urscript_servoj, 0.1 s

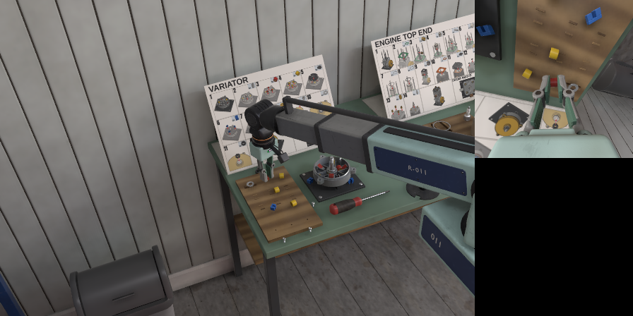R joints 69 77 136 136 0 -78 2, 310 -664 43, 0 0 -100, 94 33 0, 13. Torso joints 673. Base. Camera 714 546 1120, -20 -76 -62, -94 33 -11
servoj([1.1966, 1.3505, 0.136, 0.136, -0.0022, -1.3529, 0.0376])
rq_move(221)
set_torso([0.673])
set_base([0.000, 0.000, 0.0000])

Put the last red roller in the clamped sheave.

servoj([1.2658, 1.3807, 0.117, 0.117, -0.0020, -1.3828, -0.0857])
rq_move(236)
